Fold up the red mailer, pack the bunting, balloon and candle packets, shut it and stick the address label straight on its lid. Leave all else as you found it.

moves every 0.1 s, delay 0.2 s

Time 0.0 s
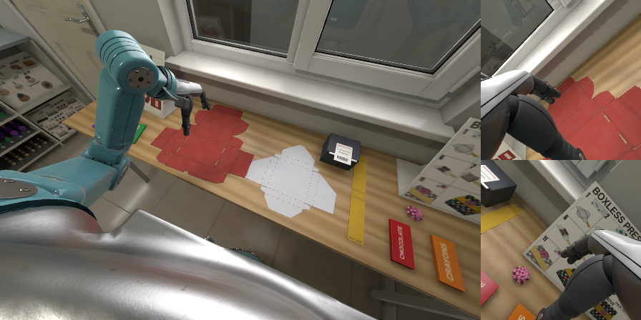C556 R651597271500600500537500593096t515488623i521606624m504606625e610586198 L468581341500600500463500407096t515512623i521394624m504394625e414586301 E522556

hold
B499503500
B497510499
B494520498
B491530498
B489539498
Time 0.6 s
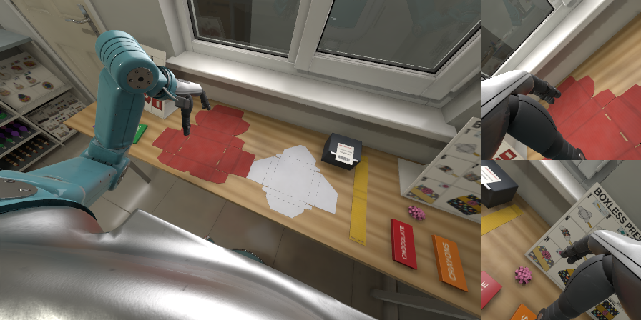C556 R651597271500600500537500593096t515488623i521606624m504606625e611586198 L468580341500600500463500407096t515512623i521394624m504394625e414586301 E522556

B487546497
B485552496
B483557496
B482561495
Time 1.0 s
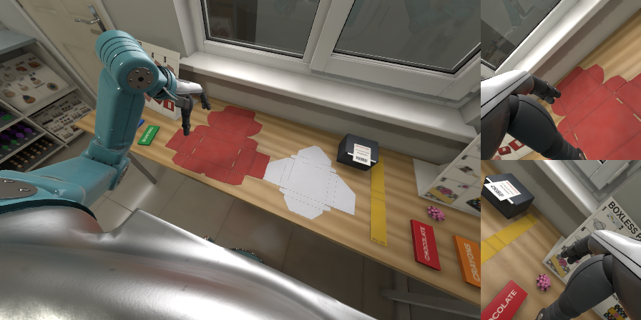C556 R651597271500600500537500593096t515488623i521606624m504606625e613586197 L468581341500600500463500407096t515512623i521394624m504394625e417586300 E522556

B482562495
B482562496
B482561496
B483558496
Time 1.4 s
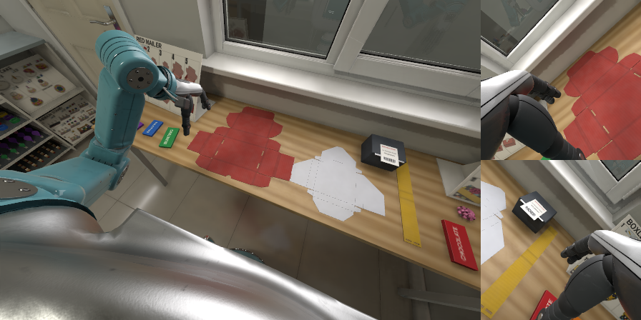C556 R651596271500600500537500593096t515488623i521606624m504606625e614586197 L468581341500600500463500407096t515512623i521394624m504394625e417586300 E522556

B484553496
B486548496
B488541497
B491532498
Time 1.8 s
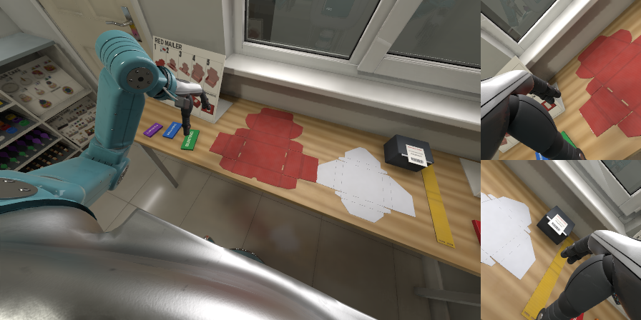C556 R652596271500600500537500593096t515488623i521606624m504606625e614586197 L468581341500600500463500407096t515512623i521394624m504394625e417586300 E522556

B493523498
B496513499
hold
hold
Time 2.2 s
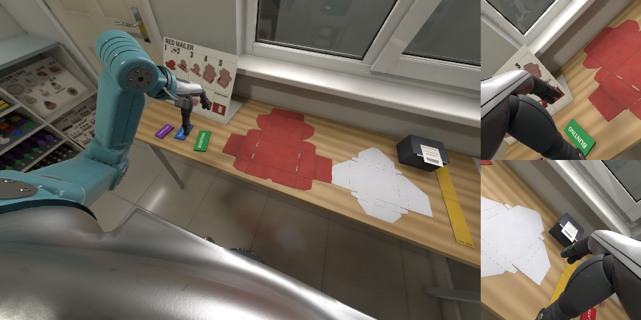C556 R652596271500600500537500593096t515488623i521606624m504606625e612586197 L468581341500600500463500407096t515512623i521394624m504394625e415586301 E522556

hold
hold
hold
hold
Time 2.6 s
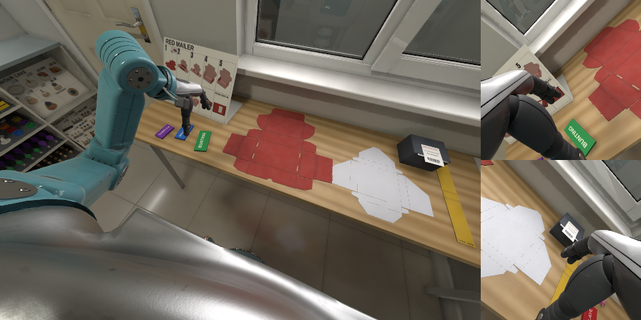C556 R651597271500600500537500593096t515488623i521606624m504606625e610586198 L468581341500600500463500407096t515512623i521394624m504394625e414586301 E522556

hold
R500501500 L500501500
R500506500e505497490 L500506500e493500502
R500511500e509496484 L500511500e487501504
R500511500e510496484 L500511500e486500505
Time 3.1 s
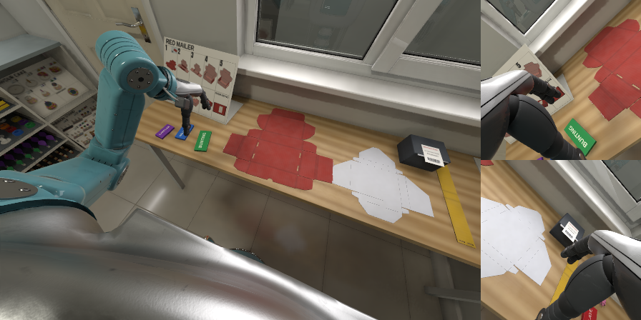C556 R651597271500600500537500593096t515488623i521606624m504606625e610586197 L468581341500600500463500407096t515512623i521394624m504394625e414586301 E522556

Re507493488 Le488495504
hold
hold
hold
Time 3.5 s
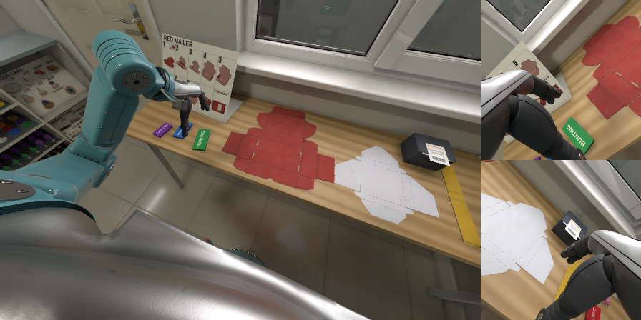C556 R651596269500600500537500593096t515488623i521606624m504606625e613580190 L467580339500600500463500407096t515512623i521394624m504394625e408582301 E522556

hold
hold
E491499
E468497
E440495
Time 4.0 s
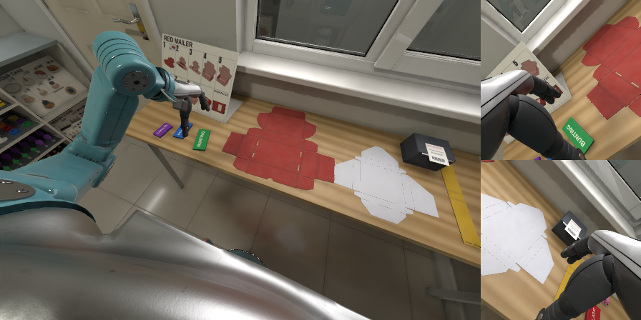C556 R651597269500600500537500593096t515488623i521606624m504606625e614580190 L467580340500600500463500407096t515512623i521394624m504394625e407581301 E522556

E422493
E426493
E450495
hold
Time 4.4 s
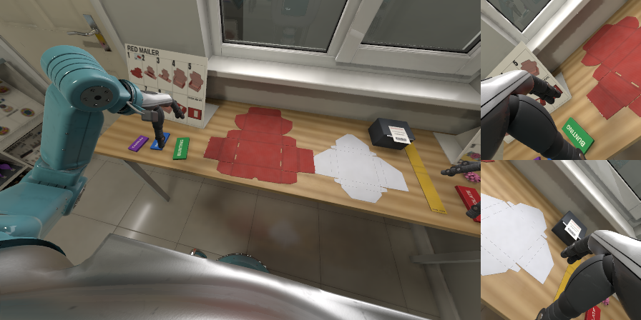C555 R640597299500600500517500599096t515488623i521606624m504606625e620580214 L446581330500600500483500401096t515512623i521394624m504394625e395582280 E510555

hold
hold
hold
hold
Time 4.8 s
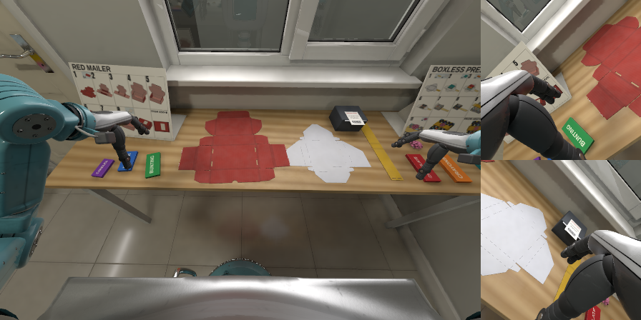C554 R626597322500600500500500600096t515488623i521606624m504606625e621580234 L430581319500600500500500400096t515512623i521394624m504394625e389582261 E500554

hold
R474499507499499500500t500502501i500498501m500497500 L511506521498503500500t500498501i500502501m500503500e497486514
R449500514498497500500t500505501i500497501m500498500 L521514543495506500500t500497501m500501500e499477528
R440502519498496500500t500502501i500498501 L521523553494507500500t500487503i500508502m500504500e511485531
R441503519498496500500t500505501i500494501m500495500 L518530553495507500500t500497501i500503501m500504500e522498527
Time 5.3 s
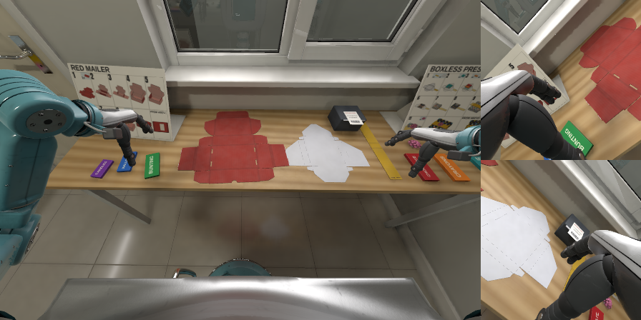C554 R622597323500600500499500600096t515488623i521605624m504606625e621581236 L431582322500600499499499400096t515512623i521395624m504394625e388580263 E500554

R442503519498496500500i500495500 L514536550496507500500t500495500i500506500m500510500
R442504520498496501500t500506500i500498500m500495500 L509542547496506500500t500496499i500506499m500512500
R442506523498496501500t500505500m500495500 L505547543497505500500t500491499i500510499m500511500
R442507525498496500500t500504500i500501498m500495500 L504550538498505500500t500490500i500510500m500506500
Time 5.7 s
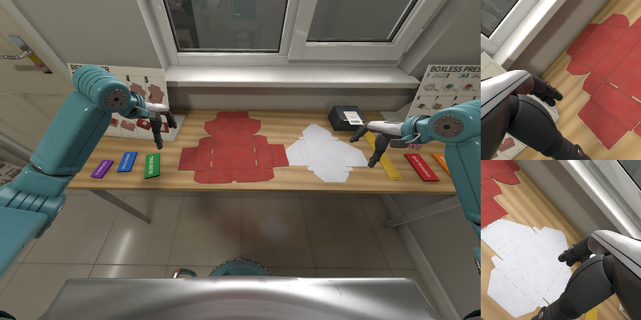C554 R594598332501600495492505600088t515494625i521596627m504600625e618582248 L439596346499599488488488401087t515504625i521402626m504402625e395577275 E500554

R443509528498495500500t500504500i500497498m500495500 L502552535498505501500t500491500i500505500m500505500
R445512529498494500500t500505500i500503499m500499500 L500551531498504501500t500495500i500506500m500505500
R448516530498494500500t500516500i500498501m500495500 L500533519t500497500m500505500
R452519531497494500500t500503500i500498499 L500512507501501500500t500494500i500505500m500503500
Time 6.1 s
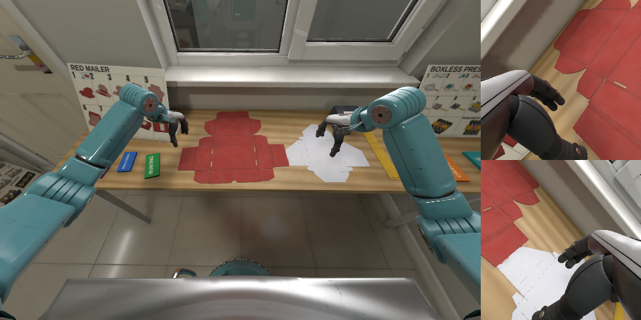C554 R570602343501600492486508599079t515500625i521593626m504594625e606585265 L440617362497598483481483403066t515493625i521412625m504412625e406579281 E500554

R456523535497494500500t500502500i500492499m500495500 Lt500499500i500501500
R462528539497493500500t500500499i500494499m500495500 Lt500495500i500504500m500502500
R472535543497492499500t500502500m500495500 Lt500502500i500499500m500501500
R483538541497493499500i500496500m500495500
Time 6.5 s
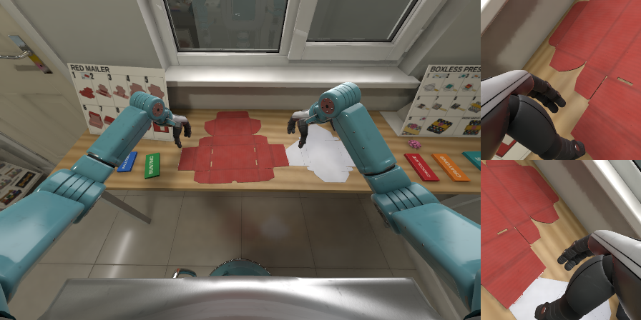C554 R550611357503599487477514596068t515507625i521590626m504590625e589585280 L440623365496598483480483404058t515489625i521417625m504415625e410580284 E500554

R493526526499496500500i500496500 Lm500499500
Rt500503500i500499500m500499500
R502502501t500508500i500497500m500498500
Rt500500499i500499500m500499500
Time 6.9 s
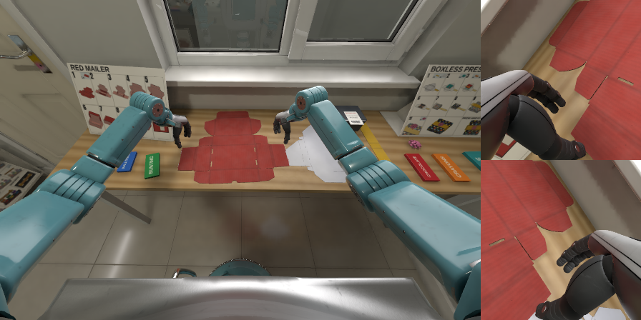C554 R543622370506598483470518593061t515509625i521585626m504585625e575580290 L440623365496599483480483404059t515490625i521416625m504416625e410580283 E500554

Rt500498500
R500501500500500500500m500501500
R500503500 L500503500
R497519503 L500519501
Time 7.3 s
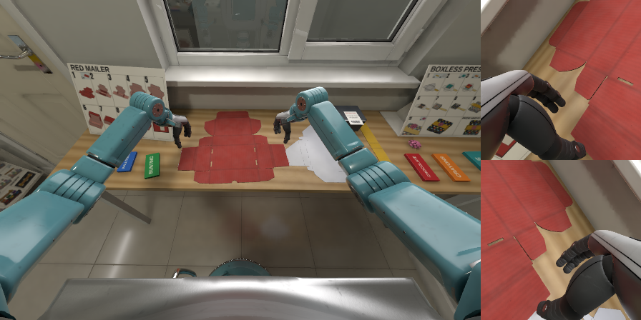C554 R543623370505598484470517594058t515511624i521584626m504584625e575580290 L440623365496599483480483404060t515491625i521416625m504415625e410580283 E500554

R495535504 L500534503
R495533502 L499532502
R498521500 L500520499
R499510498 L500510497500500500500
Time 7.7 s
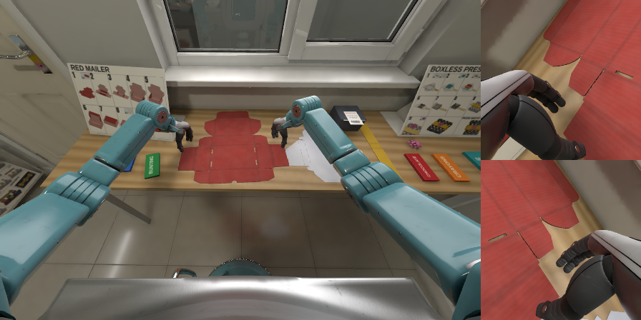C554 R542632371505598483470518594060t515509625i521584626m504585625e573581290 L440632365496598483480482404060t515491625i521416625m504415625e411581283 E500554

R499506497 L500505497
R499503494 L500502493
R500503489 L500501489
R501503487i501500500 L499501488
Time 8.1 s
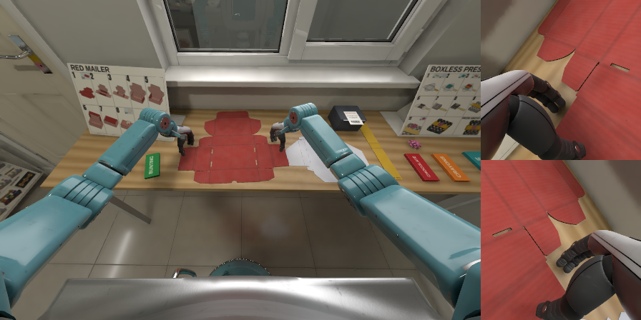C554 R541636371505599484470517594060t515509625i520584626m504585625e571582289 L440636365497598483479483404060t515491625i521416625m504415625e412583282 E500554

R501504485 L500501489
R501503479499501500500i501498500 L500501484499501500500
R501503470 L500500476499502500500i500501500
R501504462498502500500 L500499469
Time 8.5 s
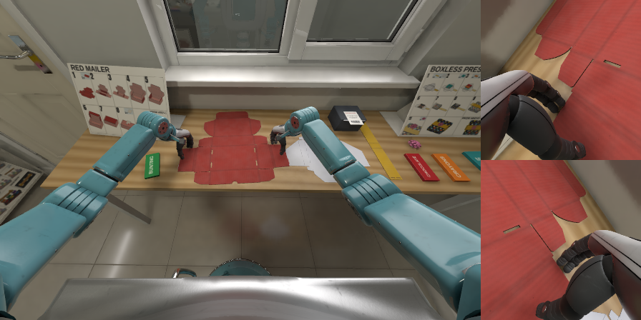C554 R541636366505599485470516594061t515509625i521587625m504585625e575586285 L440636360496599483479483404060t515491625i521415625m504415625e409585278 E500554

R501504458498502499500i500497500 L501499466500502500500i500502500
R502504455498502499500i500496500 L501500465500502500500
R502503455 L500502466499502500500e480502477
R502503459497502499500i500496500 L500502469499502500500
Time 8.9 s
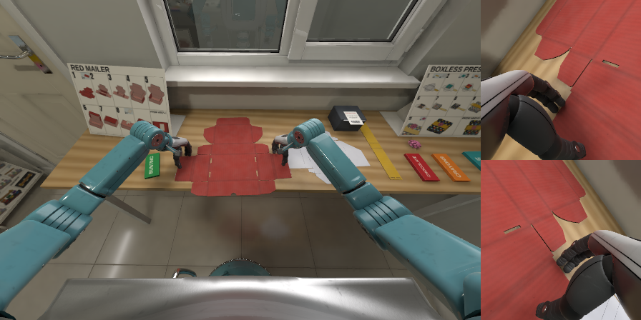C554 R541636350504599485472515595061t515509625i521586625m504585625e582594274 L440636346496599484477483404060t515491625i521415625m504415625e402588269 E500554

R501503465 L500502472499502500500
R500503474498501500500 L500502480
R500503483498501500500m500499500 L499502488
R500503491 L500502494i501501501
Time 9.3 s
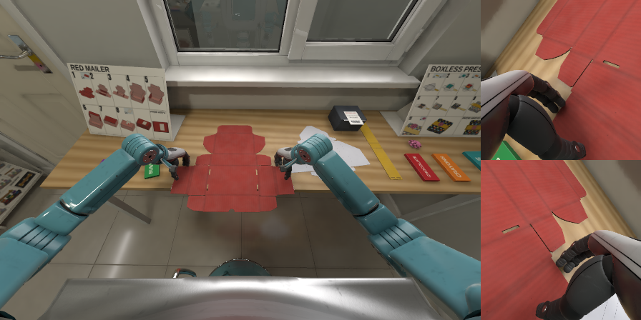C554 R542636335504599485474516595060t515509625i521583625m504585625e588598263 L440636334495599484474484405060t515491625i521416625m504415625e395589260 E500554

hold
R500503498i500501500
L500503500
hold
R500498500m500498501 L500499501499501500500
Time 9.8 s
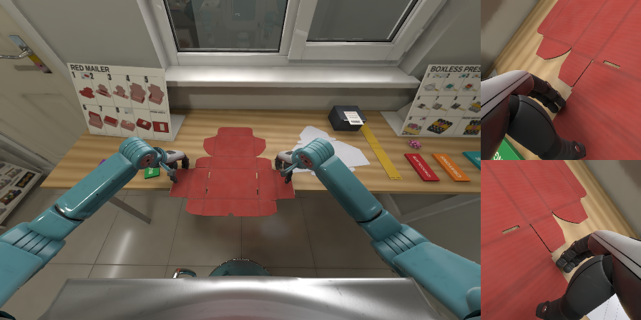C554 R542636332504599484475516595060t515509625i521583625m504585625e589599260 L440636332496599484474484405060t515491625i521416626m504415625e394589258 E500554

R500490502 L500491502i501501500
R498484499502499500500t500501500i500498500m500499500 L501487504i500500499
R494484491506498502500t500506500i500495500m500499499 L504489505500501500500
R487488474515496504500t500502500i500498500m500497500 L513495506501503500500t500503500i499496500m500497500
R478491453528492508500t500504500i500495500m500495500 L525499506503506499500
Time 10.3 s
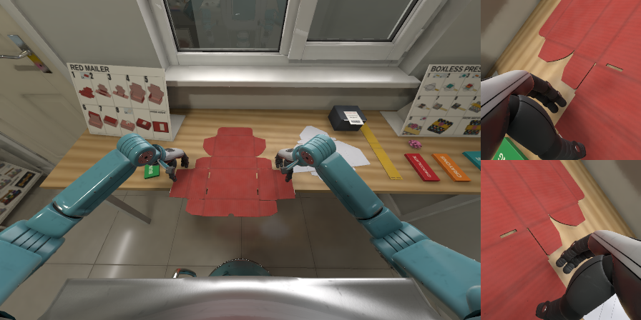C554 R541632332504599485475516595059t515509625i521583625m504583626e589599261 L440633332496599484474483405060t515491625i522417626m504415625e393588259 E500554

R469494437534490511500t500508500i500491500m500490500 L539500505504509498500t500505500i500494500m500495500
R463497431533491513500t500511500i500490500m500489500 L551499506506512498500t500505500i500495500m500495500
R461501436528493512500t500504500i500497500m500498500 L561501507507514497500t500505500
R458505447521495509500t501513498i500492499m500496499 L572503507508517496500t500508500i500493500m500493500
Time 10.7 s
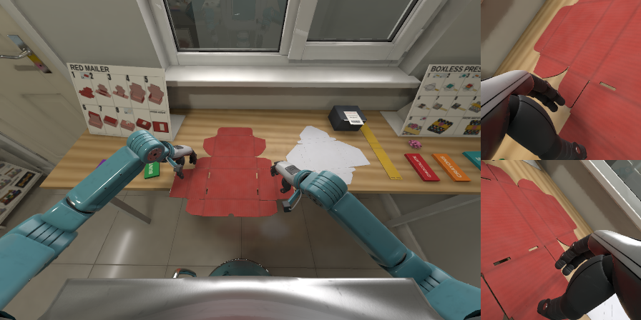C554 R532628316493598519466480592048t515514625i521577625m504578625e596602236 L451631335496599487466487407066t515494625i521412626m504412625e398590263 E500554

R455511458514498506500t500502500i500498500m500498500 L568502506508516496500m500494500
R450520467509499504500t500505499i500497500m500497500 L540501504505509497500
R455521476506500503500t500512497i500492498m500494499
R473513487t499499500i500501500m500499500
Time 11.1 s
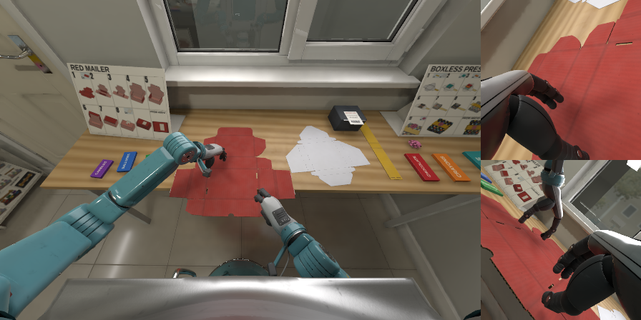C554 R514630294479585548465448578029t516526624i521568625m504571625e585601201 L478632338499600499445498416082t515502625i521405626m504405625e413594270 E500554

hold
R501501500500499500500
R501500500
hold
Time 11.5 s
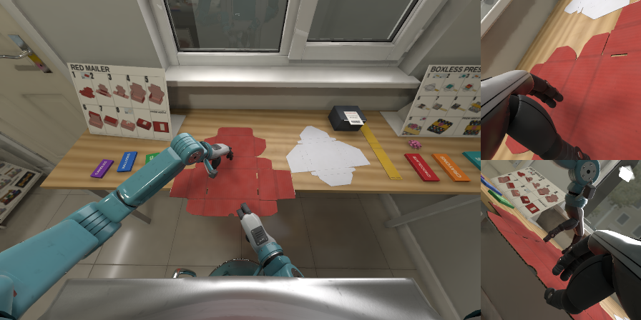C554 R502635288477582552466443575025t515528624i521567625m504569625e567599189 L482632339500600500443500418085t515503625i521404626m504403625e415595270 E500554

hold
R500506502 L501506497
R501513503 L501514493
R501512507 L501518493
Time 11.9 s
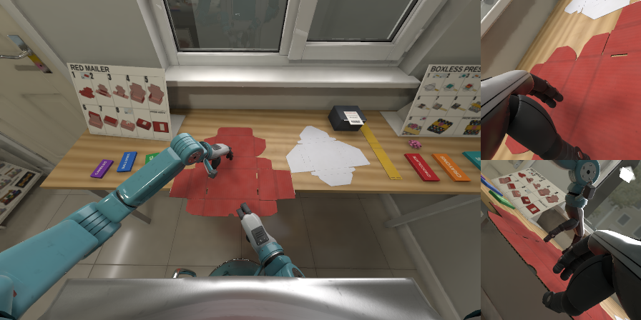C554 R502635288476582552466443575030t514525624i521569625m504569625e568600190 L482632339500600500443500418085t515503625i521404626m504403625e415595270 E500554

R500507510 L501515496
R500502518 L501512498
R500497526 L500515498
R499485524497500499500 L499516498498500501500t501499500
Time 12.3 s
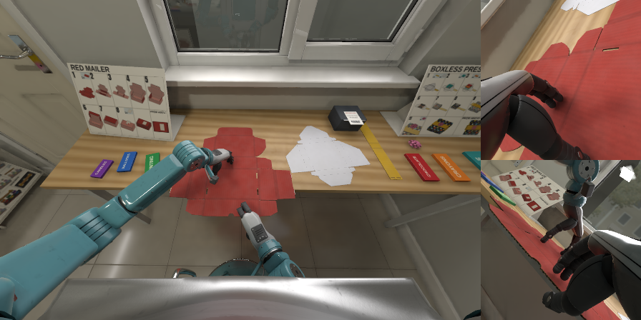C554 R503639291476582552466443574030t514524624i521569625m504569625e567601192 L482637337500600501443501418085t515504625i521404626m504404625e415597268 E500554

R499473515494500498500 Lm501497501
R499467517489500495500t500504500 Lt502497501m501496502
R498470526483500492500 Lt502496501m501496502
R497478534481499491500t499508499e490513573 Lm501495502
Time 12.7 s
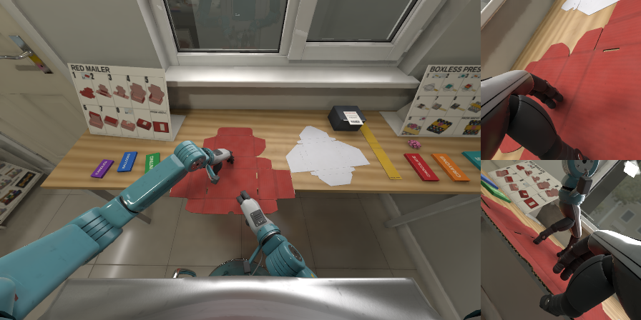C554 R502634299478584549465446577036t516519625i521569625m504569625e572606205 L482637338500600501444501417086t514506624i521403626m504406624e416597268 E500554

R497487539482499493500t499509499e492505579 Lt502495501
R499499541488499495500t499511499e501497570 Lm501494502
R500508539t499512498e506494550 L499516497
R500503520498500499500t499513498e504496524 Lt502494501m501493502
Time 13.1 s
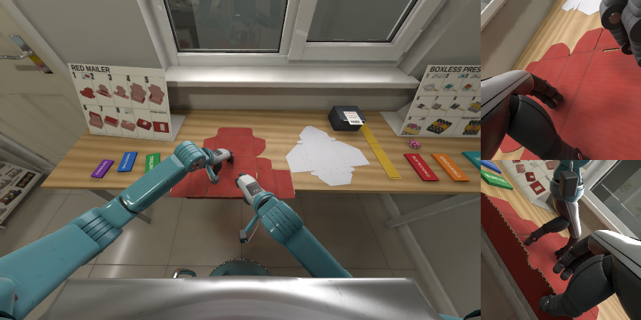C554 R502626311488596526460471587037t515518625i521569625m504569625e571611233 L482637338500600502444502417086t514505624i521403626m504405625e416597268 E500554

R501490498500499500500t499510498i500503500m500503500
R509474488502490502500t499505499i500504500m500504500
R520464490505478504500t499503499i500502500m500502500 L499516497t503493500m501492501
R532472500507470505500t499495500i500505500m500506500 L500508497
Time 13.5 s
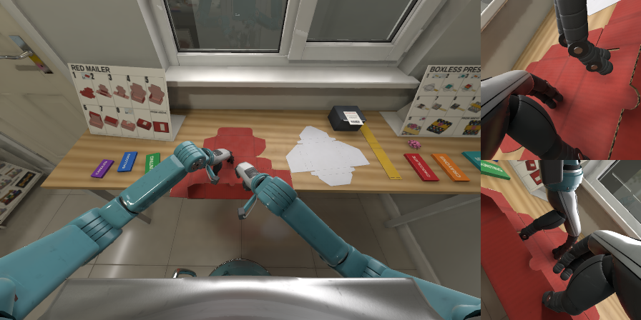C554 R502626318490597522459476588029t515526624i521570625m504570625e572609245 L483637338501600502444502417086t514505624i521403626m504405625e416597268 E500554

R540488509508468505500t500490500i500505500 L500498497m501492501
R540496516508472506500t501490501i500504500m500504500e575446516 L501493496t501497501i500501500m501498501
R534499518506479506500t501489501i500505500m500505500e555448517 L501493496498498499500t499502500
R528501518505484505500e536456516 L501495495498496498500t498503500m500505499
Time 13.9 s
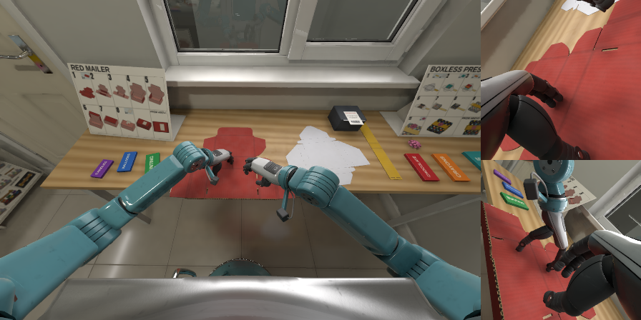C554 R513615316476594524431466564037t514524624i521575625m504576625e599598250 L482637336500600501444501417083t517499624i521403626m504400626e415597267 E500554

R526503519504486504500m500503500e522468513 L501498494499496499500
R525504520504487504500t500499500i500501500e509484508 L502499492499495499500t499498500i500501500m499500499
R520506525503485505500t500497500i500503500m500502500e490506509 L506500480497487495500i500504500m499504500
R513509530503481507500e473521516 L509500466496477491500i500501500m500501500
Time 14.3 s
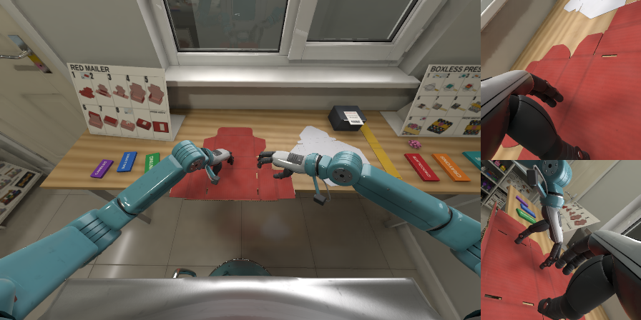C554 R525616324464590523419457540052t515514625i521580625m504581625e616580257 L483635334502600499447500415083t515501624i521404626m505403626e415597267 E500554

R507511531503480508500t500497500i500503500m500503500 L508501465496475490500t500499500
R504516528503483507500t500498500i500502500 L505500480498484494500t500499500i500499500m501500500
R503521525501487505500t500498500m500502500 Lt500492501i500505501m500503500
R502525523500489504500 Lt500499500i500502500
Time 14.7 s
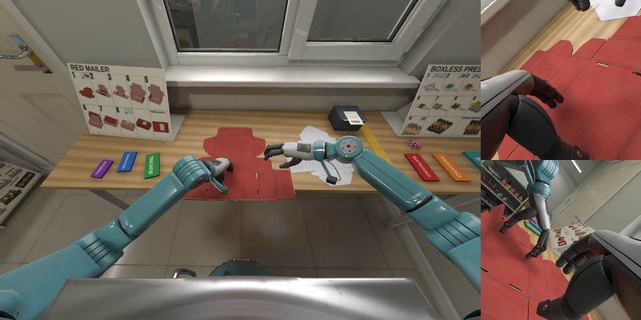C554 R531619335450585516416448517057t515511625i521583625m504582625e607585263 L486634322513599496472500404079t515499624i521406626m504405625e418604255 E500554

R501521519501491504500 L500501500t500496500i500502500m499501500
R500512510501495502500 Lt500503499i500499499m500501500
Lm500501500
Lt500503500
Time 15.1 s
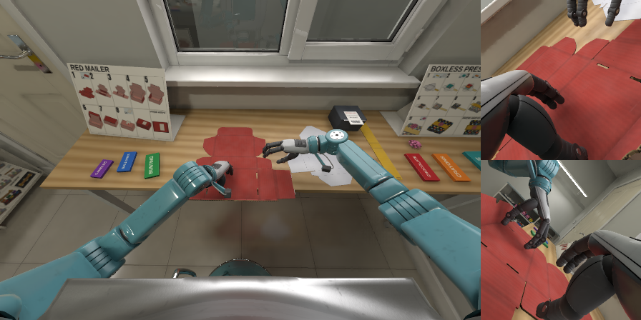C554 R531627345441580508420441501060t515509625i521584625m504584625e592586277 L487634321515599496477500403073t515496625i521409626m504407625e419605253 E500554

hold
R501501500499500499500
hold
R500502500 L500501500
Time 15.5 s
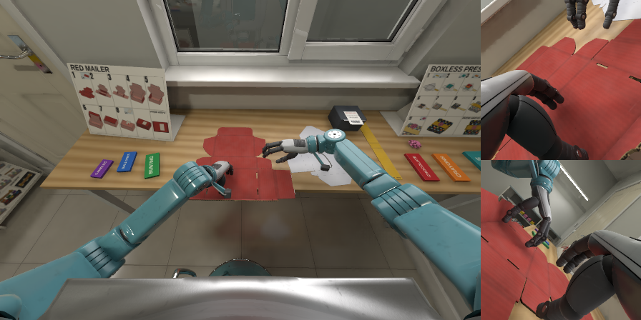C554 R531628345441580507419441500060t515509625i521584625m504584625e590586278 L487634321515599496477500403075t515498624i521408625m504408625e419605253 E500554

R497505500 L499504500
R495507501 L499507500499500499500
R496508501 L500508500
R498507501500500499500 L501506499502500500500
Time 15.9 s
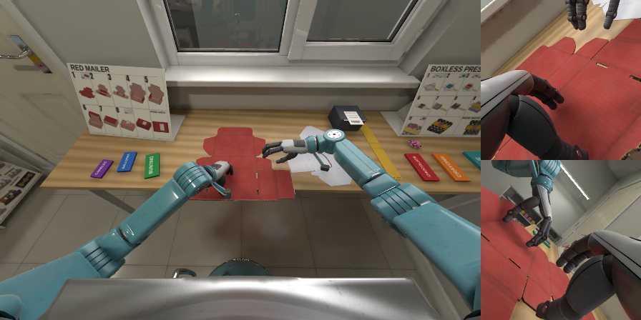C554 R531629345441581507419441501060t515509625i521584625m504584625e589586279 L486635321515599496477500403075t515498624i521408625m504408625e419605253 E500554

L500504496508500500500
R499501501 L500502495512500500500
L500502494514500500500
R497500500 L500502495513500500500
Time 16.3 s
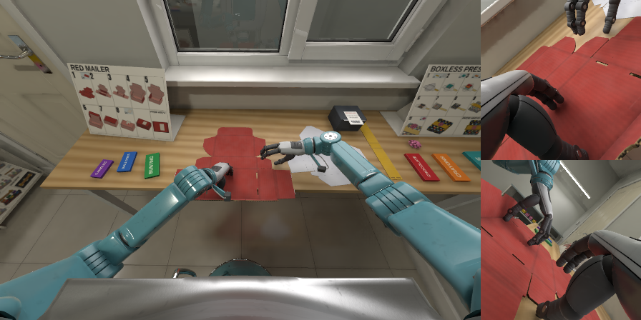C554 R530632346442581507419442501060t515509625i521584625m504584625e587586280 L487637321516599502477505403075t515498624i521408625m504409625e418605251 E500554

R492500500
R486500499 L500503498t500501500
R484499498 L500503499501500500500
R485499497 L500503500498500500500e498498504
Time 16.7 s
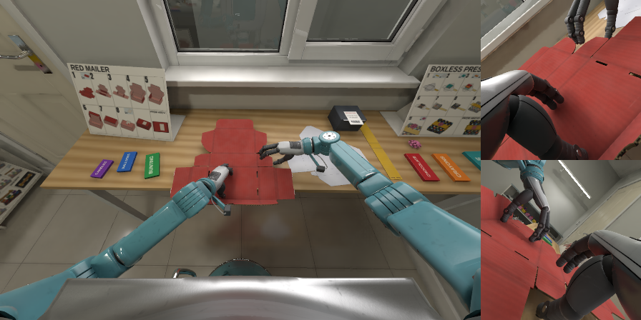C554 R528632346442581507419442501060t515509625i521584625m504584625e587587280 L487636320515597518477521405074t515497625i521408625m504408625e416607244 E500554

L500504502490500500500
R497500500 L500505504485500500500
Rt501502500 L500507503486500500500t500502499
R498500501500500498500t501500500i500495500m500496500 L500510501490500500500
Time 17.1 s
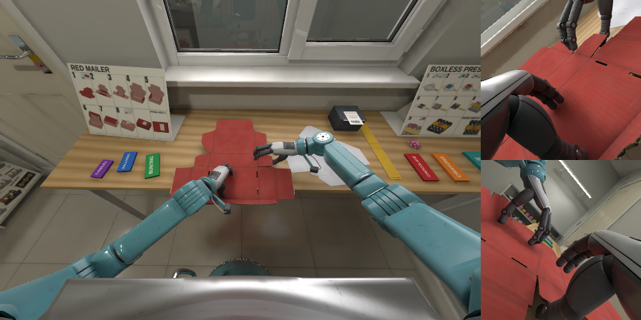C554 R523632345442581507418442501061t515508624i521584625m504584625e585588279 L487636320515598513477516404074t515498625i521408625m504408625e416606246 E500554

R495501502500500493500t501506500i500496500m500498500 L500513500493500500500t500501500
R492500504499500487500t501514499i500492499m500496499 L500515499
R489494506495498482500t501524497i499488499m500494499 L499514498497500500500m500498502
R487490507494497479500i499489499 Lt501498501
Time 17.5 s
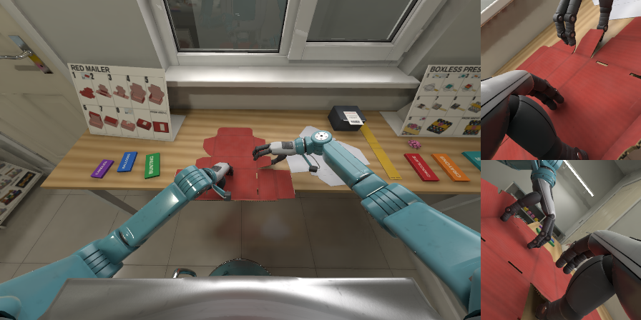C554 R522632345446584507416446500058t515508624i521581625m504582625e585587280 L487637322516599499477502403076t515500624i521408625m504409624e418605253 E500554

R484490507496498476500t501520496i500489498m500494499e495475524 Lm500496502
R483492506498499475500t500507499i500497500m500499500e491475523 Lt501497500
R485495504499500476500t500508498i500496499m500498499e486477521 Lt501497500m499495502
R490498503500500479500t499499500i500501500m500501500 Lt501496500
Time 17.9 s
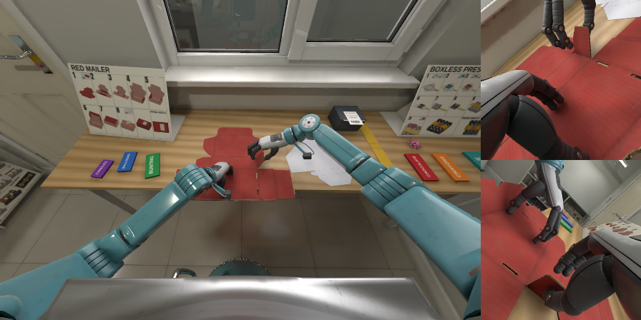C554 R518629347473596500404473500028t517529622i520568624m504576624e584579288 L487637322516599498477502403076t515501624i521408625m505411624e418605253 E500554

R499500502500500486500t500504499i500498500m500499500 Lt501496501m499494503
R505502502500500493500t500504499i500498500m500499500
Rt501517494i500486496m500486498 Lt501495501m499494503
Ri500485496m500486498 Lm499493503
